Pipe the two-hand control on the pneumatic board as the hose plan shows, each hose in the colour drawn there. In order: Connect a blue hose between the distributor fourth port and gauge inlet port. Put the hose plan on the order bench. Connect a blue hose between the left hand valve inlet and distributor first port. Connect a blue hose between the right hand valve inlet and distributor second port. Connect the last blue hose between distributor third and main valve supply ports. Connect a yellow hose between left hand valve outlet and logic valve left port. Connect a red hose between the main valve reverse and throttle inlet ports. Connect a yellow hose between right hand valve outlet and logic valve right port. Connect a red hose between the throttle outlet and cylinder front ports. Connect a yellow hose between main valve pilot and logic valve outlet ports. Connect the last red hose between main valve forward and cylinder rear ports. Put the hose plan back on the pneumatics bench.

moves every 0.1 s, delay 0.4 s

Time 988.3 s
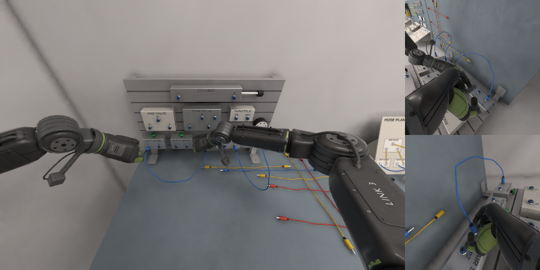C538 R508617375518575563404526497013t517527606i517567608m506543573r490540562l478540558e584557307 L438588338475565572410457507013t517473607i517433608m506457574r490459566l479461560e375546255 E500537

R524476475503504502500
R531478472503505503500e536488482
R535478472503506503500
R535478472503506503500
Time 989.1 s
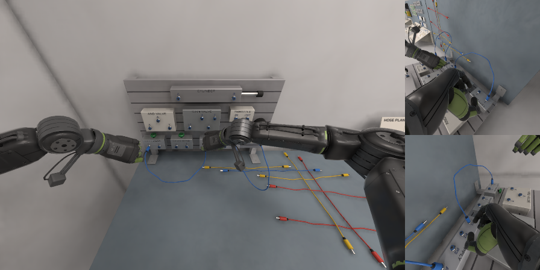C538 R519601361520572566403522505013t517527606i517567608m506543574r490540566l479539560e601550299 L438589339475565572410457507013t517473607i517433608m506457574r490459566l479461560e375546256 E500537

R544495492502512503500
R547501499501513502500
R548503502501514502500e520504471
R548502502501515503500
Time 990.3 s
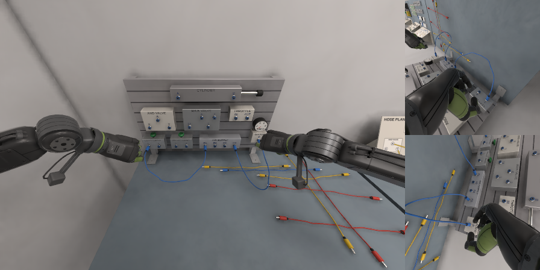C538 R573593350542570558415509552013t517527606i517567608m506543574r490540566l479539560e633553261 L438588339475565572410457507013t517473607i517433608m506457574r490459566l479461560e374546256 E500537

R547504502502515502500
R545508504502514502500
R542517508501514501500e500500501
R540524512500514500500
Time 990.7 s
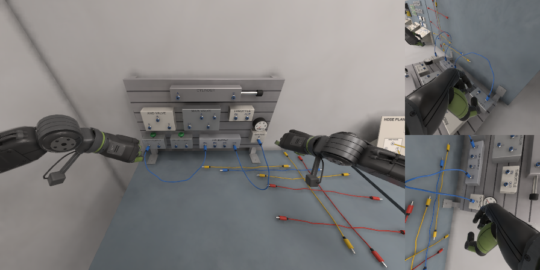C538 R596594350552571548429503571013t517527606i517567608m506543574r490540566l479539560e636555252 L438588339475565572410457507013t517473607i517433608m506457574r490459566l479461560e374546256 E500537

R537526514500513499500
R537527512500514500500
R537526512501514500500
R537526512501514499500
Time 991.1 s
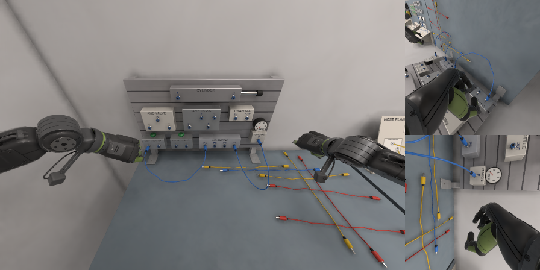C538 R616599352559572538446500584013t517527606i517567608m506543574r490540566l479539560e637556248 L438588339475565572410457507013t517473607i517433608m506457574r490459566l479461560e374546256 E500537

R537526512500513499500e493505523
R537526513500513500500
R537526514501514500500
R536527513500514500500
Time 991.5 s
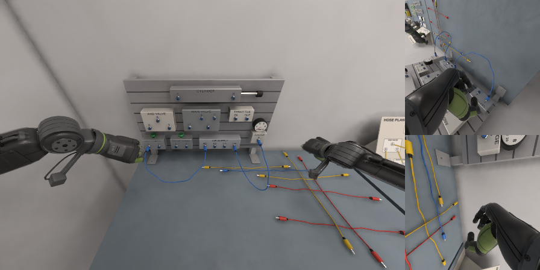C538 R633612358565572525465500594013t517527606i517567608m506543574r490540566l479539560e635558253 L438589339475565572410457507013t517473607i517433608m506457574r490459566l479461560e374546256 E500537

R532529512500512500500
R525532509501509500500
R513536505501505499500
R503536502
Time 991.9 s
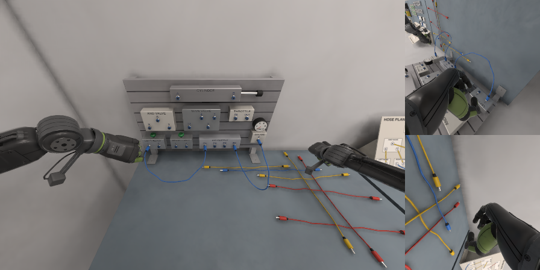C538 R650623363569572511485500599013t517527606i517567608m506543574r490540566l479539560e631561263 L438588339475565572410457507013t517473607i517433608m506457574r490459566l479461560e374546256 E500537

R498528500
R498519499e492508509
R499509499500500500500
hold
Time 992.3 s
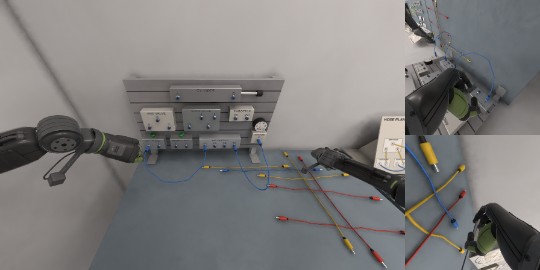C538 R661635366569572501498500600013t517527606i517567608m506543574r490540566l479539560e625568273 L438588339475565572410457507013t517473607i517433608m506457574r490459566l479461560e374546256 E500537

hold
hold
hold
hold
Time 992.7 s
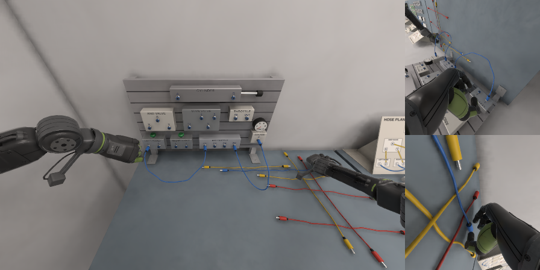C538 R661647367570571501498500600013t517527606i517567608m506543574r490540566l479539560e622573277 L438588339475565572410457507013t517473607i517433608m506457574r490459566l479461560e374546256 E500537

R499498499
R498498499
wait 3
R500500498
R500501498
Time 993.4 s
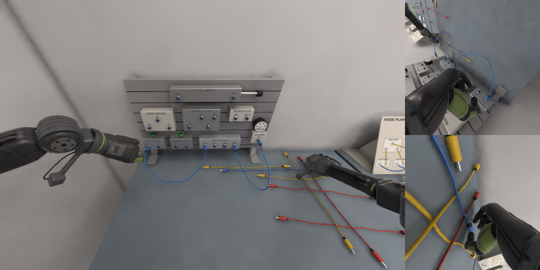C538 R660647367570572501498500600013t517527606i517567608m506543574r490540566l479539560e622573277 L438588339475565572410457507013t517473607i517433608m506457574r490459566l479461560e374546256 E500537

R500502498
R499502499
R499502499
R499501499
R499501499
R499502499
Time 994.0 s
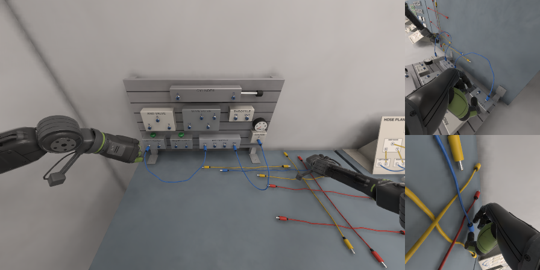C538 R661648367570571501498500600013t517527606i517567608m506543574r490540566l479539560e622573277 L438588339475565572410457507013t517473607i517433608m506457574r490459566l479461560e374546256 E500537

hold
R499499499t501500500
hold
R500499499
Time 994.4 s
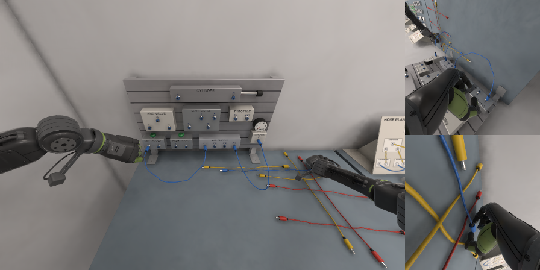C538 R661649367570571501499500600013t517527606i517567608m506543574r490540566l479539560e621574277 L438588339475565572410457507013t517473607i517433608m506457574r490459566l479461560e374546256 E500537

hold
hold
Ri500499500
Rt501505500i501495500
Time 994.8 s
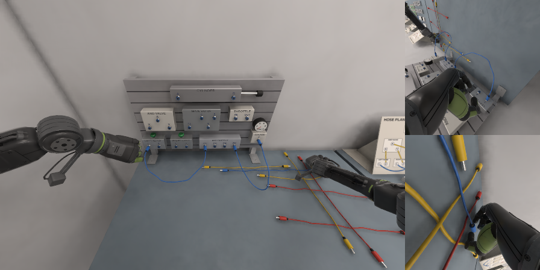C538 R661649367570572501499500600013t517527606i517567608m506543574r490540566l479539560e621574277 L438588339475565572410457507013t517473607i517433608m506457574r490459566l479461560e374546256 E500537

hold
Rt500504500i500495500
Rt500502500i500495500
R500500499i501495500
Rt500502500i501495500
Rt500503500i501495500
Rt500499500i500499500
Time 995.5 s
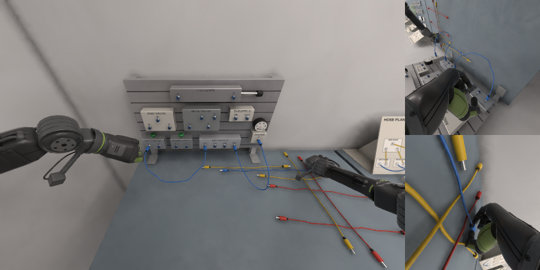C538 R661649367570572501499500600006t518531606i518563608m506543574r490540566l479539560e621574277 L438588339475565572410457507013t517473607i517433608m506457574r490459566l479461560e374546256 E500537

Rt500502498i500497498m500500499r500500499l500501499
R500498499t501505497i501494496m500500497r500500497l500500497
R500495499t501509496i501492495
R499492499t501505498i501494497m500500497r500500497l501500497
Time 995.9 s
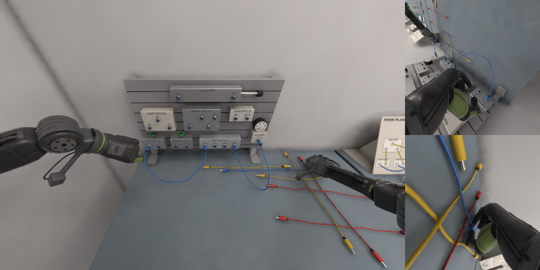C538 R661649367570572501499500600003t518533606i519559608m506543574r490540566l479539560e621574277 L438588339475565572410457507013t517473607i517433608m506457574r490459566l479461560e374546256 E500537

R499490499t500504499i501495498m500500497r500500497l501501497
R500490499t500503499m500500497
R500493499i501496498m500500497r500500497l500500498
Rm500500497r500501497l500500498
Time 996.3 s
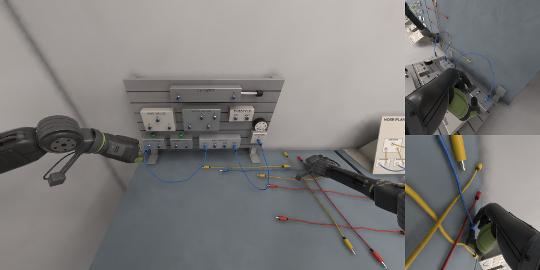C538 R661648367570572501498500600002t518534606i518558607m506543571r490540563l479539558e622573277 L438588339475565572410457507013t517473607i517433608m506457574r490459566l479461560e374546256 E500537

Rm500500497l500500498
hold
R500497499m500501498r500501498l500501499
R502492498500499500500
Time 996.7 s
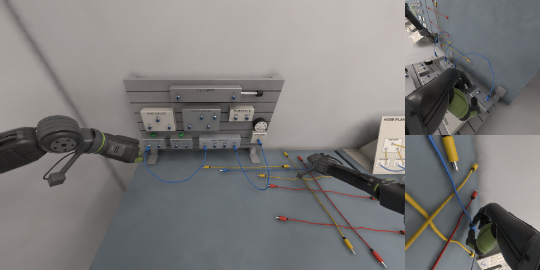C538 R661645367570572501499500600002t518534606i519558608m506543568r490540560l479540555e623572276 L438588339475565572410457507013t517473607i517433608m506457574r490459566l479461560e374546256 E500537

R506486497500498500500
R509480496500497500500
R511476495500497500500
R513472495500496500500
R513471495500496500500
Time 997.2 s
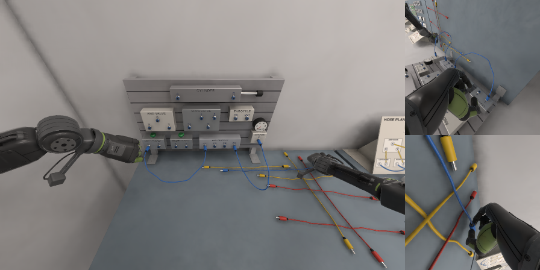C538 R661644366570572501498500600002t518534606i519558608m506544564r490542557l479540552e623571275 L438588339475565572410457507013t517473607i517433608m506457574r490459566l479461560e374546256 E500537

R514470494500496500500
R514470494500496500500
R514470494500495500500
R511470495501495499500
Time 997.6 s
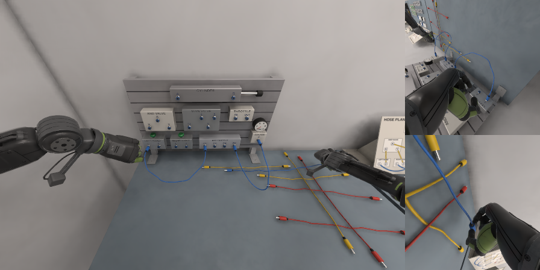C538 R666635365570572505493500600002t518534606i519558608m506544564r490542557l479541552e627566271 L438588339475565572410457507013t517473607i517433608m506457574r490459566l479461560e374546256 E500537

R506469494501495498500
R501468493501494498500e507488484
R498467493501493498500
R497467493501492497500
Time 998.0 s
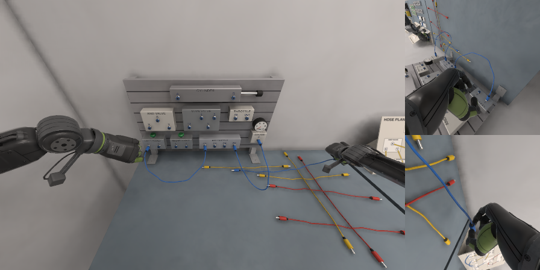C538 R671624364569572508488500599002t518534606i519558608m506544564r490542557l479541552e631561265 L438588339475565572410457507013t517473607i517433608m506457574r490459566l479461560e374546256 E500537

R497468493501492497500
R498468493501493497500
R498467494501493498500
R497467494501493498500
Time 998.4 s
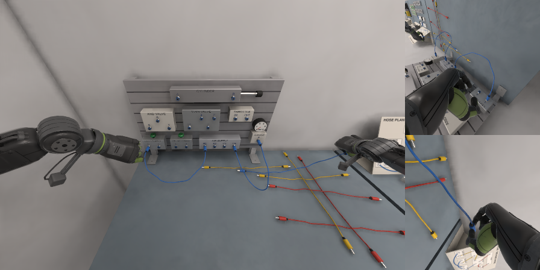C538 R674612362570570515479499598002t518534606i519558608m506544564r490542557l479541552e634557258 L438589339474565572410457507013t517473607i517433608m506457574r490459566l479461560e374546256 E500537

R497467494501493497500
R497468493501493497500
R498467493501493497500
R497468493501492497500
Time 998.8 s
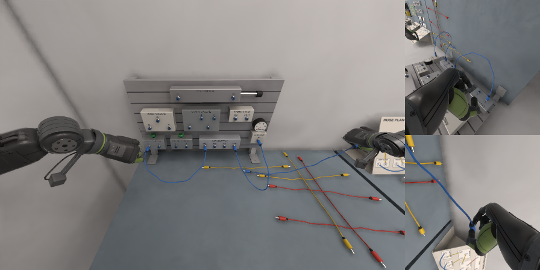C538 R673597360571566526467499594002t518534606i519558608m506544564r490542557l479541552e636555251 L438589339475565572410457507013t517473607i517433608m506457574r490459566l479461560e374546256 E500537

R494469493501493497500
R492469493501493498500
R489469493501493498500
R487469492502493498500
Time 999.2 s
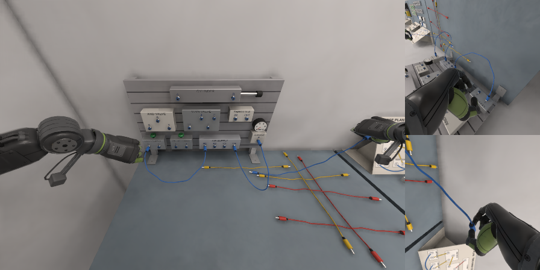C538 R672583358570562534457499590002t518534606i519558608m506544564r490542557l479541552e637554246 L438589339475565572410457507013t517473607i517433608m506457574r490459566l479461560e374546256 E500537

R486469492502493497500
R486469492502493497500
R487470492501493498500
R487471492501493498500
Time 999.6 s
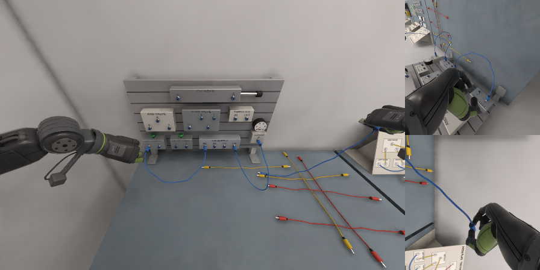C538 R669570355568559543447500585002t518534606i519558608m506544564r490542557l479541552e637553242 L438589339475565572410457507013t517473607i517433608m506457574r490459566l479461560e374546256 E500537

R486471493502493498500
R487471493502494498500
R488473493502494498500
R489476494501494498500
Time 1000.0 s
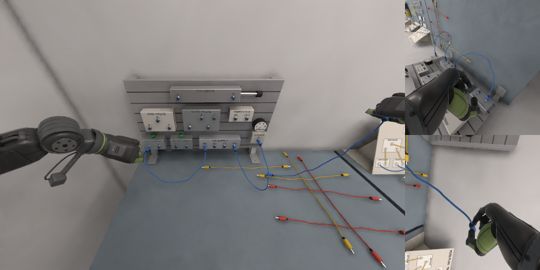C538 R664559353566556550440500580002t518534606i519558608m506544564r490542557l479541552e638553240 L438589339475565572410457507013t517473607i517433608m506457574r490459566l479461560e374546256 E500537

R492482495501496499500
R495488497501498499500
R498493498
R499497498500499500500
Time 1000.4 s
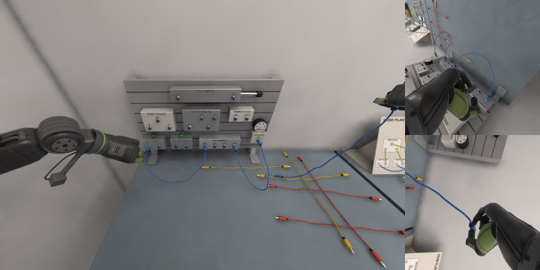C538 R659547351563552558432500574002t518534606i519558608m506544564r490542557l479541552e638552239 L438589339475565572410457507013t517473607i517433608m506457574r490459566l479461560e374546256 E500537

hold
hold
R499499499
R498498499e499505504 Le500505500
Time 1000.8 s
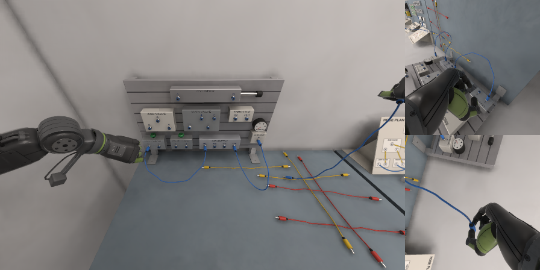C538 R656540349560550562428500570002t518534606i519558608m506544564r490542557l479541552e637551240 L438589339475565572410457507013t517473607i517433608m506457574r490459566l479461560e374546256 E500537

R494494500500499500500
R490489500501497499500
R484482500502495498500
R480481501502494498500
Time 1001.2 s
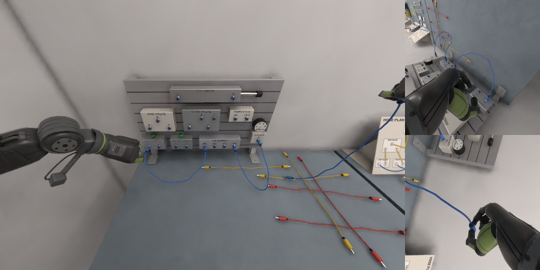C538 R656541349560550562428500569002t518534606i519558608m506544564r490542557l479541552e637551240 L438589339475565572410457507013t517473607i517433608m506457574r490459566l479461560e374546256 E500537

R478478501502493499500
R477476501503492499500
R476475501503492498500
R476476501503493498500
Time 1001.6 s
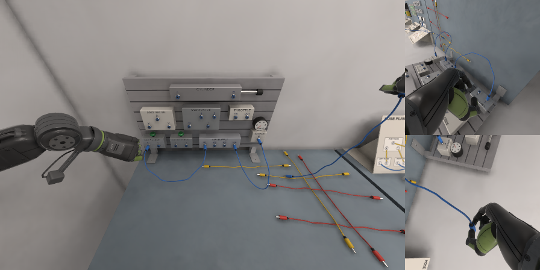C538 R652535350558549565425500566002t518534606i519558608m506544564r490542557l479541552e637550242 L438587339474565572410457507013t517473607i517433608m506457574r490459566l479461560e374545256 E500537

R476476501502493498500
R477476501502492498500
R477477500503492498500
R477479496503492499500
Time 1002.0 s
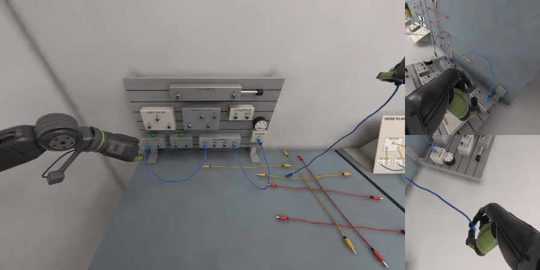C538 R643526351551545573418499558002t518534606i519558608m506544564r490542557l479541552e637548245 L438587339474565572410457507013t517473607i517433608m506457574r490459566l479461560e374545256 E500537

R476483488502492499500
R475487482502491499500
R475489479502491499500
R475490479502491500500
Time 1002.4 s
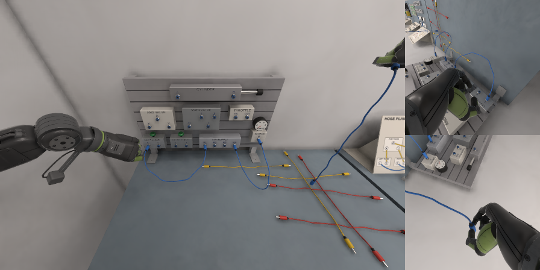C538 R633516352544541580412500548002t518534606i519558608m506544564r490542557l479541552e635545250 L438587339475565572410457507013t517473607i517433608m506457574r490459566l479461560e374545256 E500537

R475489480502491500500r499501500l500501499
R475490481501491500500
R473492483501492499500
R472494484501493500500
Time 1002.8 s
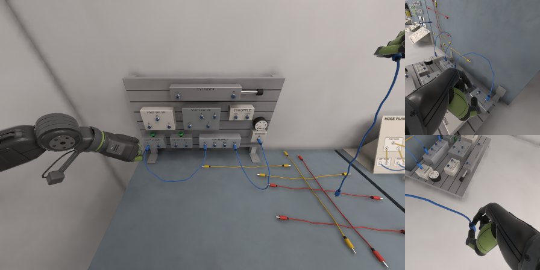C538 R622510346534538586407500537002t518534606i519558608m506544564r490542557l479541552e636545249 L438587339475565572410457507013t517473607i517433608m506457574r490459566l479461560e374545256 E500537

R471496486500493500500e500497497
R470497489500494500500
R468498490500494500500
R468499490500494500500
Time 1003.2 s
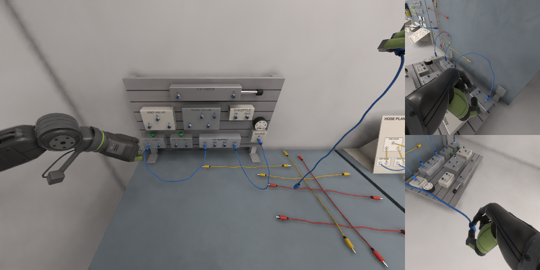C538 R612507340524536590403500526002t518534606i519558608m506544564r490542557l478542551e636545247 L438587339475565572410457507013t517473607i517433608m506457574r490459566l479461560e374545256 E500537

R468499490500494500500
R467499492500495500500
R467501496500496500500
R467502499500496500500
